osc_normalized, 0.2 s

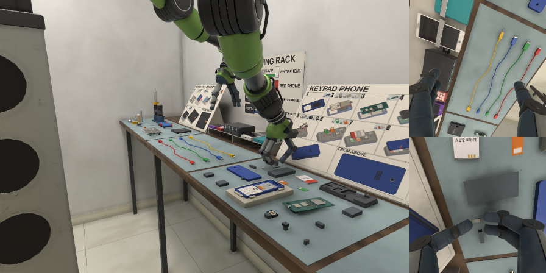R 568 -60 14, -1 -1 -100, -94 34 1, 16, tips 0 -17 129, 12 16 131, -12 16 130. L 638 239 186, 0 0 -100, -100 0 0, 126, tips 0 75 145, 12 -74 147, -12 -74 147. Base. Camera -132 -477 280, 66 72 -21, 74 -68 -2

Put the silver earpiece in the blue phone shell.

[0.005, 0.002, -0.004, 0.010, 0.005, 0.009, 0.75, 0.000, 0.000, 0.000, 0.000, 0.000, 0.000, 0.000, 0.000, 0.000, 0.000, 0.000, 0.000, 0.000, 0.000, 0.000, -1.00, 0.000, 0.000, 0.000, 0.000, 0.000, 0.000, 0.000, 0.000, 0.000, 0.000, 0.000, 0.000]
